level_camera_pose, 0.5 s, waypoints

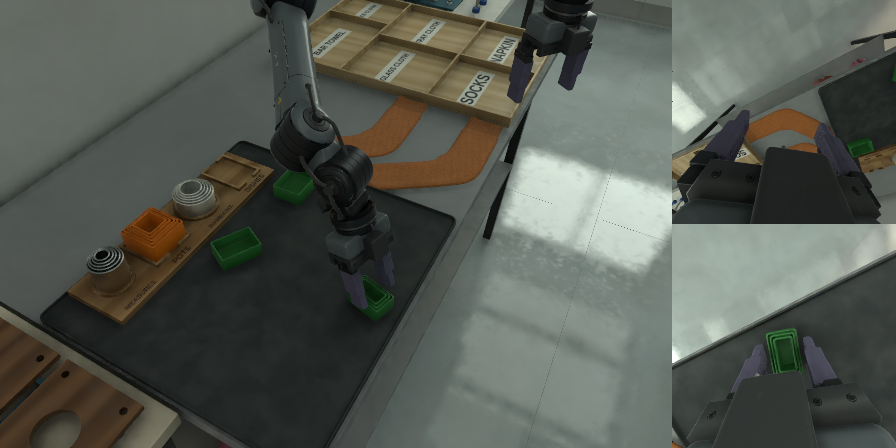R 62 693 546, 24 94 -24, -71 0 -71, 54. L 344 473 797, 0 100 0, -92 0 -39, 94. Base. Camera 744, 0 71 71, 100 0 0
R515673386524594476429500429054 L586618449500600500408500461094 B500500500

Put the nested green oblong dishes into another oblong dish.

R516675386524594476429500429037
